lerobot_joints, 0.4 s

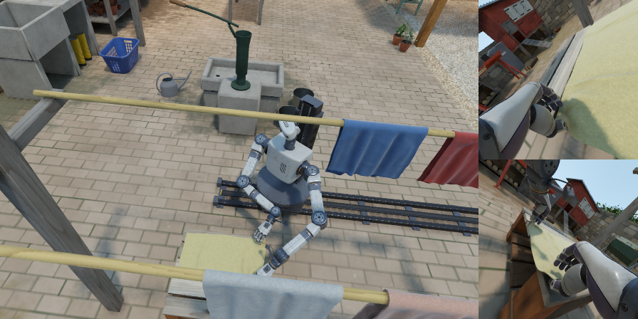R joints 58 -12 -92 77 -7 -82 89, 545 223 274, 47 6 -88, 87 12 47, 25, tips 15 27 124, 21 68 125, 4 67 125, -12 68 122, -28 69 109. L joints 79 47 -99 59 90 -22 3, 748 380 274, 21 -4 -98, -96 18 -21, 27, tips 15 -26 124, 21 -68 125, 4 -68 125, -13 -68 122, -27 -70 109. Torso joints 97. Base. Camera 1399 727 2065, -52 -46 -72, -69 72 4
{"right_j1.pos": 57.8, "right_j2.pos": -12.0, "right_j3.pos": -92.4, "right_j4.pos": 76.5, "right_j5.pos": -7.0, "right_j6.pos": -82.0, "right_j7.pos": 89.2, "right_grip.pos": 26, "right_thumb_x.pos": 15.2, "right_thumb_y.pos": 27.5, "right_thumb_z.pos": 124.1, "right_index_x.pos": 21.0, "right_index_y.pos": 67.7, "right_index_z.pos": 125.1, "right_middle_x.pos": 4.0, "right_middle_y.pos": 67.2, "right_middle_z.pos": 125.1, "right_ring_x.pos": -12.3, "right_ring_y.pos": 67.7, "right_ring_z.pos": 121.7, "right_little_x.pos": -28.0, "right_little_y.pos": 69.5, "right_little_z.pos": 109.3, "left_j1.pos": 78.7, "left_j2.pos": 47.2, "left_j3.pos": -99.4, "left_j4.pos": 58.6, "left_j5.pos": 90.3, "left_j6.pos": -21.9, "left_j7.pos": 2.9, "left_grip.pos": 28, "left_thumb_x.pos": 15.4, "left_thumb_y.pos": -26.1, "left_thumb_z.pos": 124.4, "left_index_x.pos": 21.3, "left_index_y.pos": -67.8, "left_index_z.pos": 125.1, "left_middle_x.pos": 3.6, "left_middle_y.pos": -67.7, "left_middle_z.pos": 124.8, "left_ring_x.pos": -12.8, "left_ring_y.pos": -68.2, "left_ring_z.pos": 121.9, "left_little_x.pos": -27.3, "left_little_y.pos": -70.1, "left_little_z.pos": 108.8, "t1.pos": 97.4, "forward.pos": 0.0, "left.pos": 0.0, "turn_left.pos": 0.0}

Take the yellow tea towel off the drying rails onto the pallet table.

{"right_j1.pos": 60.4, "right_j2.pos": -8.8, "right_j3.pos": -89.3, "right_j4.pos": 88.4, "right_j5.pos": -4.5, "right_j6.pos": -88.8, "right_j7.pos": 84.0, "right_grip.pos": 69, "right_thumb_x.pos": 15.3, "right_thumb_y.pos": 2.9, "right_thumb_z.pos": 123.5, "right_index_x.pos": 21.0, "right_index_y.pos": 84.7, "right_index_z.pos": 125.1, "right_middle_x.pos": 4.0, "right_middle_y.pos": 84.1, "right_middle_z.pos": 125.1, "right_ring_x.pos": -12.4, "right_ring_y.pos": 83.8, "right_ring_z.pos": 121.9, "right_little_x.pos": -26.9, "right_little_y.pos": 84.4, "right_little_z.pos": 109.6, "left_j1.pos": 84.1, "left_j2.pos": 53.1, "left_j3.pos": -99.0, "left_j4.pos": 67.1, "left_j5.pos": 87.2, "left_j6.pos": -27.0, "left_j7.pos": 5.7, "left_grip.pos": 62, "left_thumb_x.pos": 15.4, "left_thumb_y.pos": -9.1, "left_thumb_z.pos": 124.4, "left_index_x.pos": 21.3, "left_index_y.pos": -83.8, "left_index_z.pos": 125.1, "left_middle_x.pos": 3.6, "left_middle_y.pos": -84.7, "left_middle_z.pos": 124.8, "left_ring_x.pos": -12.8, "left_ring_y.pos": -83.0, "left_ring_z.pos": 122.1, "left_little_x.pos": -27.3, "left_little_y.pos": -85.1, "left_little_z.pos": 109.8, "t1.pos": 97.3, "forward.pos": 0.0, "left.pos": 0.0, "turn_left.pos": 0.0}
